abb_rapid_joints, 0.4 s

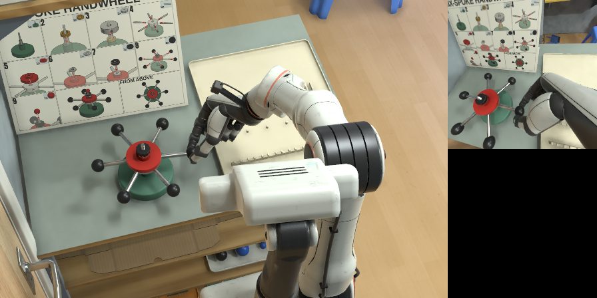R joints 8 1 133 36 45 -31, 486 107 987, -26 61 -75, 91 -11 -41, 11, tips 22 45 176, 22 90 178, 9 64 89, -14 61 80, -31 59 73. Torso joints 540. Base. Camera -352 344 2333, 51 -19 -84, -30 -95 3
MoveAbsJ [8.0,0.9,133.0,36.4,44.6,-31.0], vmax, fine, tool0;
g_MoveTo 11.1;
Set_thumb [21.6,44.7,176.5];
Set_index [21.5,90.1,177.7];
Set_middle [8.9,64.1,88.9];
Set_ring [-14.0,60.9,79.5];
Set_little [-30.8,59.0,72.5];
Set_torso [539.9];
Set_base [0.0,0.0,0.0];

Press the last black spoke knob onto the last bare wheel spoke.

MoveAbsJ [6.4,0.9,132.9,36.6,43.6,-29.3], vmax, fine, tool0;
g_MoveTo 0.0;
Set_thumb [22.7,54.3,174.2];
Set_index [22.7,81.1,175.4];
Set_middle [9.2,63.7,89.0];
Set_ring [-14.3,60.9,79.3];
Set_little [-30.2,58.7,73.2];
Set_base [0.1,0.0,0.0];
